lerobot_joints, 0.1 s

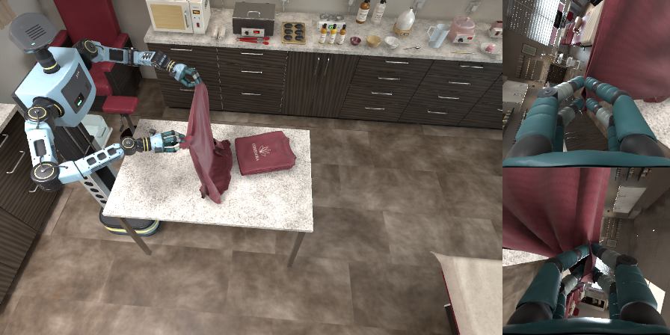R joints 72 67 -82 112 14 -22 65, 633 -198 499, 89 39 -23, 18 18 97, 0, tips 18 -1 131, 19 12 133, -19 8 132, -19 -6 133. L joints 33 44 -27 113 -149 53 -127, 633 197 499, 89 -27 -38, -45 -33 -83, 0, tips 18 3 131, 19 -8 132, -19 -9 133, -19 6 132. Torso joints 933. Base. Camera 999 -1017 1540, -4 56 -83, 100 8 1
{"right_j1.pos": 72.1, "right_j2.pos": 66.9, "right_j3.pos": -81.8, "right_j4.pos": 111.7, "right_j5.pos": 13.7, "right_j6.pos": -22.3, "right_j7.pos": 65.0, "right_grip.pos": 0, "right_thumb_x.pos": 18.3, "right_thumb_y.pos": -1.0, "right_thumb_z.pos": 130.6, "right_index_x.pos": 18.6, "right_index_y.pos": 12.1, "right_index_z.pos": 133.5, "right_middle_x.pos": -18.6, "right_middle_y.pos": 8.1, "right_middle_z.pos": 132.3, "right_ring_x.pos": -18.6, "right_ring_y.pos": -6.5, "right_ring_z.pos": 133.4, "left_j1.pos": 33.2, "left_j2.pos": 44.0, "left_j3.pos": -27.3, "left_j4.pos": 113.3, "left_j5.pos": -148.5, "left_j6.pos": 53.3, "left_j7.pos": -127.2, "left_grip.pos": 0, "left_thumb_x.pos": 18.1, "left_thumb_y.pos": 2.8, "left_thumb_z.pos": 130.7, "left_index_x.pos": 18.6, "left_index_y.pos": -8.3, "left_index_z.pos": 132.1, "left_middle_x.pos": -18.6, "left_middle_y.pos": -8.8, "left_middle_z.pos": 133.0, "left_ring_x.pos": -18.6, "left_ring_y.pos": 6.0, "left_ring_z.pos": 131.5, "t1.pos": 932.5, "forward.pos": 0.0, "left.pos": 0.0, "turn_left.pos": 0.0}

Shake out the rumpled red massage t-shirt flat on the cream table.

{"right_j1.pos": 67.8, "right_j2.pos": 71.0, "right_j3.pos": -82.5, "right_j4.pos": 116.8, "right_j5.pos": 10.6, "right_j6.pos": -21.3, "right_j7.pos": 66.4, "right_grip.pos": 0, "right_thumb_x.pos": 18.6, "right_thumb_y.pos": 20.8, "right_thumb_z.pos": 116.4, "right_index_x.pos": 18.6, "right_index_y.pos": -26.4, "right_index_z.pos": 108.5, "right_middle_x.pos": -18.6, "right_middle_y.pos": -26.9, "right_middle_z.pos": 108.0, "right_ring_x.pos": -18.6, "right_ring_y.pos": 30.6, "right_ring_z.pos": 106.5, "left_j1.pos": 24.8, "left_j2.pos": 47.3, "left_j3.pos": -25.5, "left_j4.pos": 119.4, "left_j5.pos": -150.5, "left_j6.pos": 52.4, "left_j7.pos": -125.1, "left_grip.pos": 0, "left_thumb_x.pos": 18.4, "left_thumb_y.pos": -19.8, "left_thumb_z.pos": 116.5, "left_index_x.pos": 18.6, "left_index_y.pos": 26.6, "left_index_z.pos": 107.6, "left_middle_x.pos": -18.6, "left_middle_y.pos": 27.9, "left_middle_z.pos": 107.5, "left_ring_x.pos": -18.6, "left_ring_y.pos": -27.3, "left_ring_z.pos": 107.4, "t1.pos": 932.3, "forward.pos": 0.2, "left.pos": 0.0, "turn_left.pos": 0.0}
